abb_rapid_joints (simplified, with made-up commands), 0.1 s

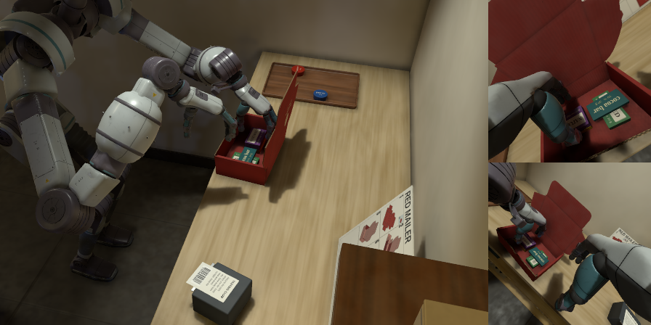R joints 73 48 -25 133 54 -101 38, 618 -201 1030, 0 0 -100, 97 25 0, 101, tips 22 -2 154, 30 118 155, 6 119 155. L joints 72 23 -44 115 23 -98 45, 719 21 887, 0 0 -100, -99 10 0, 79, tips 21 -8 153, 30 -107 155, 6 -108 155. Torso joints 403. Base. Camera 969 -1324 1979, -15 72 -67, 97 23 2
T_ROB_R: MoveAbsJ [73.1,47.5,-25.5,132.8,54.4,-101.0,38.3], v10, fine, tool0;
T_ROB_R: g_MoveTo 100.6;
T_ROB_R: Set_thumb [22.0,-2.4,153.7];
T_ROB_R: Set_index [29.6,118.5,154.6];
T_ROB_R: Set_middle [6.0,118.8,154.8];
T_ROB_L: MoveAbsJ [71.9,23.2,-43.5,114.7,23.1,-98.5,45.0], v10, fine, tool0;
T_ROB_L: g_MoveTo 79.5;
T_ROB_L: Set_thumb [21.1,-7.8,153.4];
T_ROB_L: Set_index [29.7,-107.2,154.5];
T_ROB_L: Set_middle [5.8,-108.1,154.8];
Set_torso [402.6];
Set_base [0.0,0.0,0.0];

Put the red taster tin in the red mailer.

T_ROB_R: MoveAbsJ [73.2,47.4,-25.6,132.8,54.3,-101.1,38.3], v10, fine, tool0;
T_ROB_R: g_MoveTo 100.8;
T_ROB_R: Set_thumb [21.9,-2.3,153.7];
T_ROB_R: Set_index [29.5,118.5,154.6];
T_ROB_R: Set_middle [6.1,118.6,154.8];
T_ROB_L: MoveAbsJ [73.7,25.3,-40.0,116.0,26.8,-100.9,43.1], v300, fine, tool0;
T_ROB_L: Set_thumb [20.9,-7.9,153.4];
T_ROB_L: Set_index [29.4,-107.1,154.5];
T_ROB_L: Set_middle [5.8,-108.3,154.8];
